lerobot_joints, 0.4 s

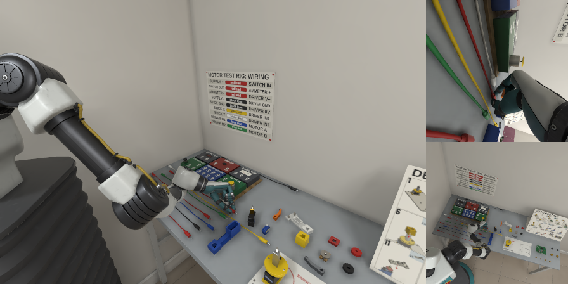R joints -21 34 80 -25 -77 54, 161 -612 13, -60 -45 -66, 60 -80 0, 0, tips 14 36 124, 16 57 126, 6 45 64, -10 41 57, -22 41 52. Torso joints 452. Base. Camera -459 -511 580, 91 -7 -41, -11 -99 -7
{"j1.pos": -21.2, "j2.pos": 33.7, "j3.pos": 79.9, "j4.pos": -24.9, "j5.pos": -76.6, "j6.pos": 54.4, "grip.pos": 0, "thumb_x.pos": 14.3, "thumb_y.pos": 36.3, "thumb_z.pos": 124.1, "index_x.pos": 15.9, "index_y.pos": 57.2, "index_z.pos": 125.5, "middle_x.pos": 6.4, "middle_y.pos": 44.6, "middle_z.pos": 64.1, "ring_x.pos": -9.7, "ring_y.pos": 41.1, "ring_z.pos": 57.3, "little_x.pos": -21.8, "little_y.pos": 41.1, "little_z.pos": 51.7, "t1.pos": 452.1, "forward.pos": 0.0, "left.pos": 0.0, "turn_left.pos": 0.0}

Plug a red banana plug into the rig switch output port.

{"j1.pos": -21.2, "j2.pos": 33.6, "j3.pos": 79.7, "j4.pos": -24.8, "j5.pos": -76.4, "j6.pos": 54.5, "grip.pos": 3, "thumb_x.pos": 14.2, "thumb_y.pos": 33.1, "thumb_z.pos": 124.1, "index_x.pos": 14.9, "index_y.pos": 60.5, "index_z.pos": 125.4, "middle_x.pos": 6.4, "middle_y.pos": 44.6, "middle_z.pos": 65.1, "ring_x.pos": -9.7, "ring_y.pos": 41.1, "ring_z.pos": 58.3, "little_x.pos": -21.4, "little_y.pos": 40.9, "little_z.pos": 52.0, "t1.pos": 452.0, "forward.pos": 0.1, "left.pos": 0.0, "turn_left.pos": 0.0}
